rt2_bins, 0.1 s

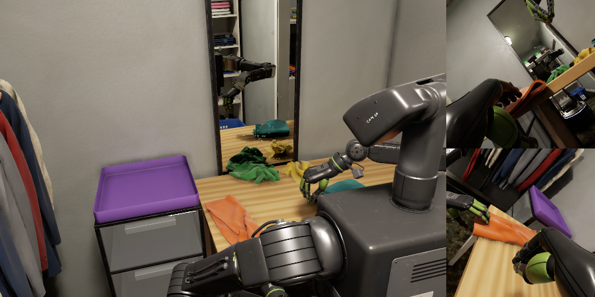R 499 -53 952, 13 14 -98, 25 95 17, 0, tips 14 43 123, 21 51 126, 4 49 124, -13 51 122, -28 53 109. L 421 137 779, 85 -1 -53, -53 1 -85, 78, tips 15 -2 125, 21 -95 126, 4 -94 126, -12 -94 122, -27 -89 109. Base. Camera -409 413 1580, 90 -18 -40, -22 -97 -6

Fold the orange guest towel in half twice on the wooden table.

0 128 128 128 128 128 128 255 128 128 128 128 128 128 128 128 128 128 128 128 128 128 128 129 128 130 128 128 128 96 128 123 128 128 132 128 128 133 128 128 131 128 128 129 128 128 128 128
